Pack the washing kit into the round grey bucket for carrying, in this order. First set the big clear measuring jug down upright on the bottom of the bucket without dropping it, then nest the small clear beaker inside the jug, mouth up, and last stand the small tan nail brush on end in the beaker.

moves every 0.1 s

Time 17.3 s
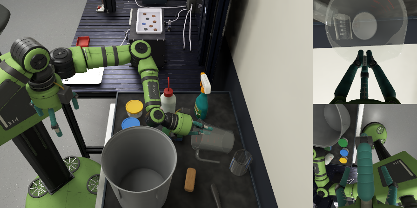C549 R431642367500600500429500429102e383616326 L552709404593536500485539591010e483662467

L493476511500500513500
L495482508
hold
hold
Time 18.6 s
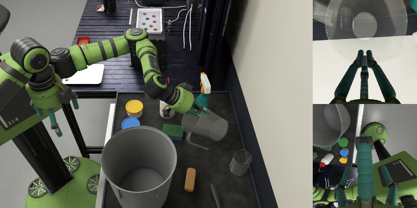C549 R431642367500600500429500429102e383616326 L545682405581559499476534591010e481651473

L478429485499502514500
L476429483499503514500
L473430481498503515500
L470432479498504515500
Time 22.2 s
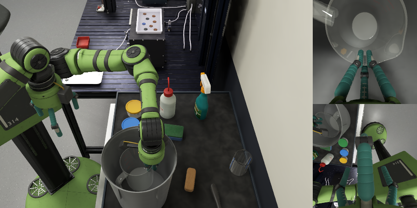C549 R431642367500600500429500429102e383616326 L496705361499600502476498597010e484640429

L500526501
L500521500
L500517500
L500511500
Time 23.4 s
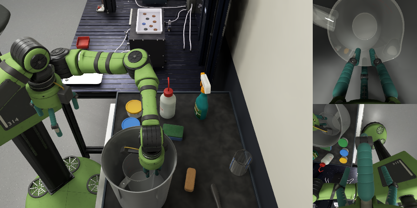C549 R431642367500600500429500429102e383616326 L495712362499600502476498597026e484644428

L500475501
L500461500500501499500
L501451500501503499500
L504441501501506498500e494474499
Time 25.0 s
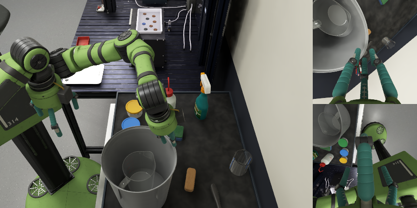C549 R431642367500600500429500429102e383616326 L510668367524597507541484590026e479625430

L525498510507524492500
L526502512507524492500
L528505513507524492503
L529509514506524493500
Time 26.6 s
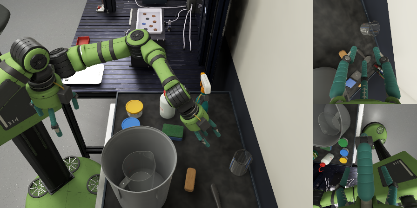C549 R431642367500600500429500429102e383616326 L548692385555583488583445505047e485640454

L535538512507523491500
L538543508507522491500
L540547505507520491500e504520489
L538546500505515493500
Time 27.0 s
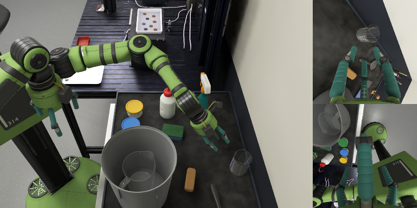C549 R431642367500600500429500429102e383616326 L560705388559579481576438481047e486647454

L532540497503509495500
L522526496
hold
hold
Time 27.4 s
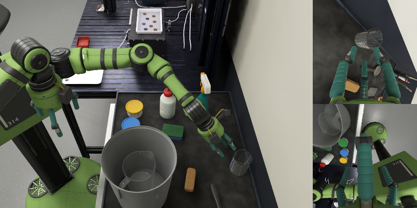C549 R431642366500600500429500429102e383616326 L568715387560577478572436474047e487652448

hold
L500500500
hold
L502503499
L511516495
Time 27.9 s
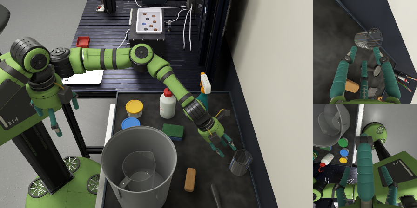C549 R431642367500600500429500429102e383616326 L568715387560577478572436474047e487652448

L521529491
L527536489
L526534489
L518523493
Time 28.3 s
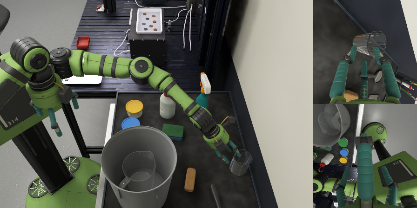C549 R431642367500600500429500429102e383616326 L575725384560577478572436474047e486661436

hold
hold
L501500500500500499481
L500501500
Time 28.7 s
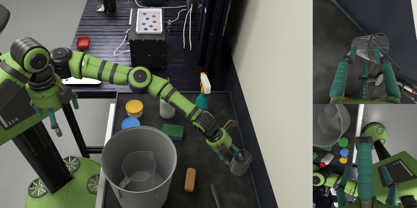C549 R431642367500600500429500429102e383616326 L577727383560577478572436474045e485665430

hold
hold
L500501500500500501490
L496500501501501502500
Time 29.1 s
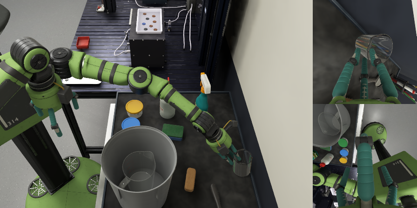C549 R431642367500600500429500429102e383616326 L577728383561576478572435474026e485665430

L493498502501500504490
L490496504502500505500
L490494505502500505493
L489495504502500505495
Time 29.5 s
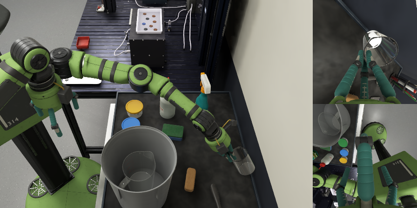C549 R431642367500600500429500429102e383616326 L575727384557579479574439473008e486663432

L490496504502500505500
L492497502
L494496501501500503500
L491489503501500504500
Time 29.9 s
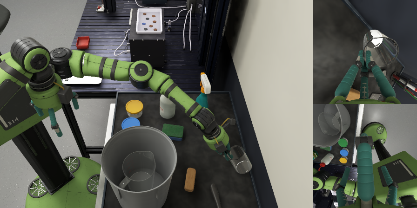C549 R431642367500600500429500429102e383616326 L572726385553582481577443471006e486661435

L486480506502500506500
L481472508502500507500
L479470508503500508500
L483478506e501482513
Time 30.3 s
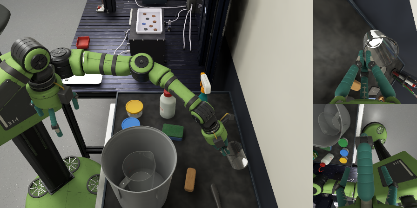C549 R431642367500600500429500429102e383616326 L567719387548586483581449470006e487656440

Le501488505
hold
hold
hold
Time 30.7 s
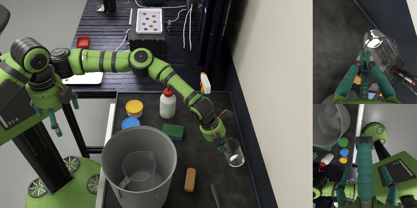C549 R431642367500600500429500429102e383616326 L565716388545588484582452469005e487653441

hold
L491481498502507500500
L482463496505514501500
L474447494507521501500
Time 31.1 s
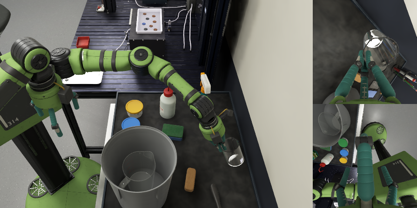C549 R431642366500600500429500429102e383616326 L563712387544588483581453464005e487650443

L470442494508523501500
L469442494508524501500
L469442493508524501500e495472511
L468443493508525501500
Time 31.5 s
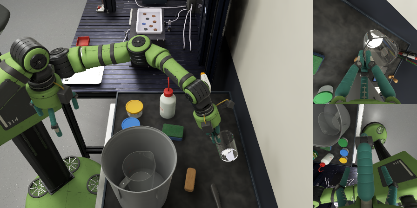C549 R431642367500600500429500429102e383616326 L555697386539590481571457445005e486643449

L468444492508525501500
L467446493508525501500
L467447493508525501500
L467449493508525501500
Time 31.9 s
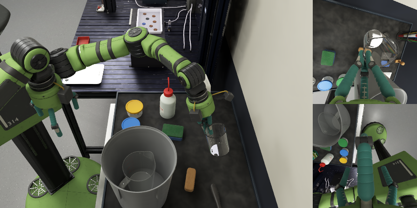C549 R431642367500600500429500429102e383616326 L544678383532592479551464422005e484635451

L467451492508525501500
L467455491507524501500
L467459491507524501500e493479492
L467464491508524501500e492480491
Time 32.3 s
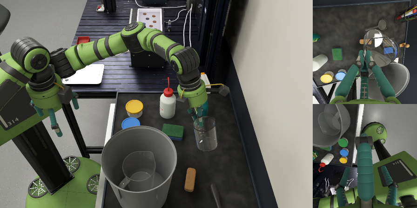C549 R431642367500600500429500429102e383616326 L534663381526594479529471409005e482629449

L466469490508524501500e493481489
L466474491508524500500e494484490
L466478491508524500500
L467483491509524500500
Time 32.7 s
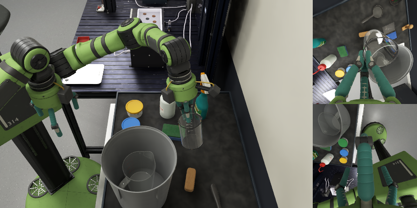C549 R431642367500600500429500429102e383616326 L523654378520596481504480402005e480624446

L467487490509524500500
L467492490509524501500
L467496490509524501500
L467500491509523501500
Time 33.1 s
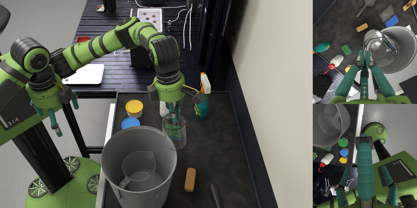C549 R431642367500600500429500429102e383616326 L513651375516598486479489403005e479621443

L468505491509523501500
L468510492509523501500e499497492
L468516492509524502500e500500492
L467524492509524502500e501503493
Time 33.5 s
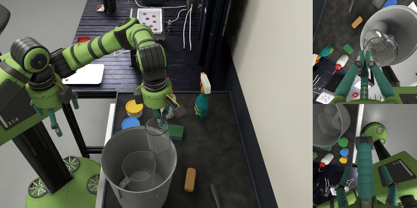C549 R431642367500600500429500429102e383616326 L503653372512599492455498411005e478621440

L468533492509523502500e503507493
L470544492508521502500
L474554493507519502500
L481559495505514502500
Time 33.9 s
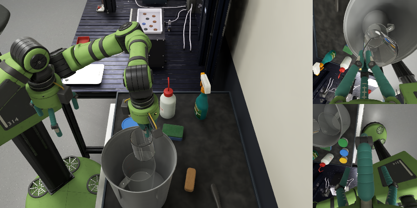C549 R431642367500600500429500429102e383616326 L493665370509600499435505424005e480624438

L488556497503509502500
L494540498
hold
L499508499
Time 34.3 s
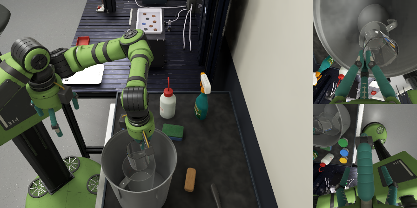C549 R431642367500600500429500429102e383616326 L490680369508600501429507430005e482630438

L500502500500500500500
L500500500
hold
L500503500e499498500
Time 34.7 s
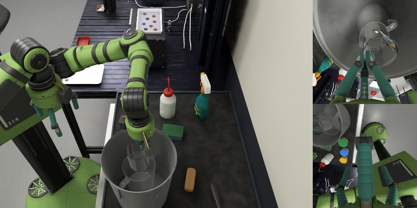C549 R431642367500600500429500429102e383616326 L490681369508600501429507430005e482630438

L498521502e502505503
L496542503500500501500e505514504
L496560503e508524504
L497567502e508527501
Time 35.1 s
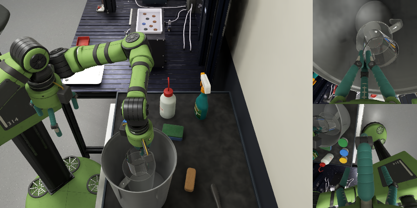C549 R431642367500600500429500429102e383616326 L489693370507600502429506430005e484633438

L498566500e507528499
L499561500e505524496
L500552500
L500542500
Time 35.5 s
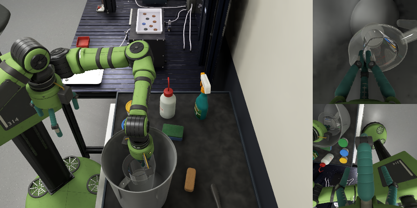C549 R431642366500600500429500429102e383616326 L489712369507600502429506430005e485641437

L501532500
L500526500
L500521500
L499517500
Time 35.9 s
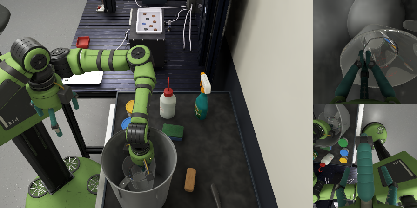C549 R431642367500600500429500429102e383616326 L489721370507600502429506430005e486646436

L500511500
hold
hold
hold
L500500500500500500503
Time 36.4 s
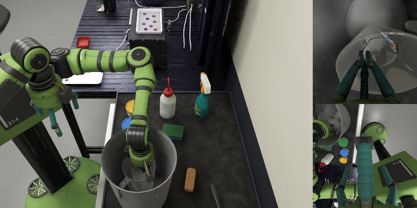C549 R431642367500600500429500429102e383616326 L489723370507600501429506430005e486647436

L500499500500500500511
hold
L501496501
L500486501
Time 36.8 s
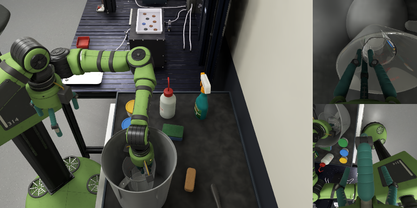C549 R431642367500600500429500429102e383616326 L489722370507600501429506430017e486647436

L500475500
L500465500
L500460500500499500500e497480504
L500452499499498501500
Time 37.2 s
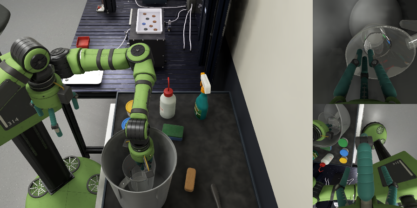C549 R431642367500600500429500429102e383616326 L489713370507600501429506430017e486643438

L499445498499496501500
L498436495498491502500
L498432493498486502500
L498436490497481503500e492473495
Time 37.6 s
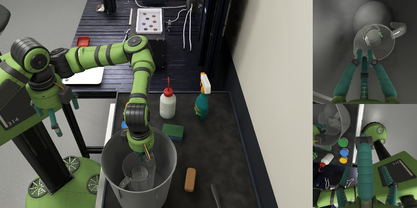C549 R431642367500600500429500429102e383616326 L489695369506600500435503424017e484636438

L498444489496477504500e492475493
L499454489496475504500
L501461489496474505500
L502467489496474505500
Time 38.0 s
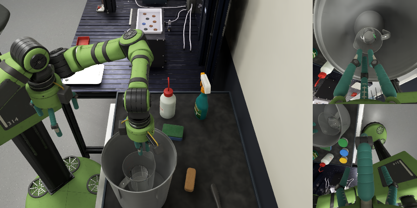C549 R431642367500600500429500429102e383616326 L489679365502600497456498410017e482629436

L503470489496474505500
L504474491497475505500
L505477491497475505500
L506480493497475505500
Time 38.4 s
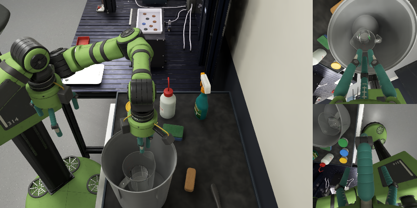C549 R431642367500600500429500429102e383616326 L490671362498600493479493402017e480626434

R500500499501501500496 L508482494497474505500e496493497
R500502495506504501500e492501491 L510484495497474505500e496492498
R500504490512509501494e485503483 L513486497497474505504
R499505484517512501500e479504476 L516489499497474505500
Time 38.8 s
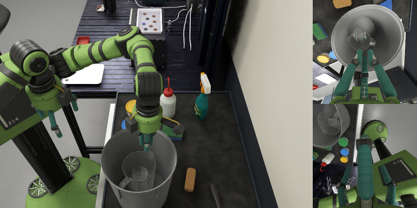C549 R431642366499600503428501431096e382616324 L492665361495599489508489401017e479624433

R499506481520514501497e476507473 L518491500497474505509
R499506480520515502500e478512473 L521494502497474505500
R500506480520515502496e479517473 L524496505497475505505
R500505481520515502500 L527499507497475504500
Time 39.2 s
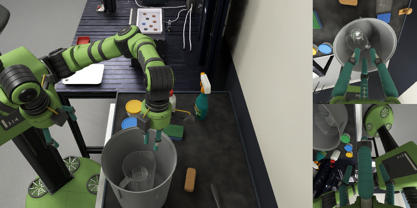C549 R430644360500597523418513444089e375619316 L498662361493599484536488407029e479624434

R500505481520515502497 L530502509497475504506
R501505480520516502500 L531505511497474504500
R501505479520516502496 L532507513497474505505
R502505479520516502500 L532509514497474505500
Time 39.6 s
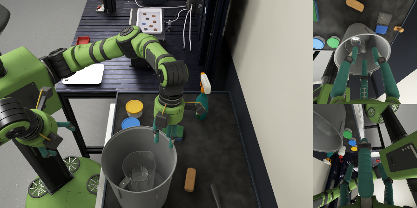C549 R431646353505589546409523465080e369627308 L508663364494597479563487423043e480626436

R503505479520515502497 L532511515497474505505
R503506479520515502500 L531515514497474505500
R502506478520515502496 L530519514496475505506e505509512
R502506478520515502500 L528523513496475505500
